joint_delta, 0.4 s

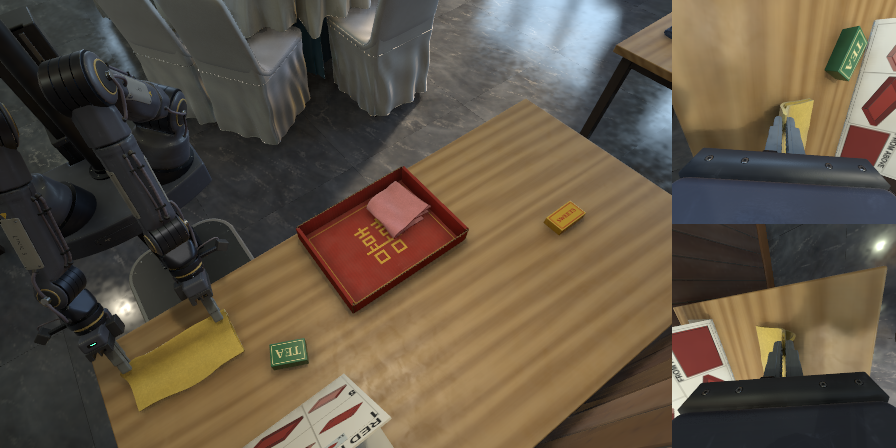R joints -46 58 -49 118 -41 -13 -25, 511 -151 832, 53 -4 -85, -84 7 -53, 5. L joints -41 55 -30 111 36 -8 -110, 525 65 830, 54 -4 -84, 84 -7 54, 5. Torso joints 503. Base. Camera 1005 157 1706, -49 26 -83, 56 82 -8

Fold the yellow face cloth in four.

R418662413563667310482501 L592514621562445295518501 B500500500
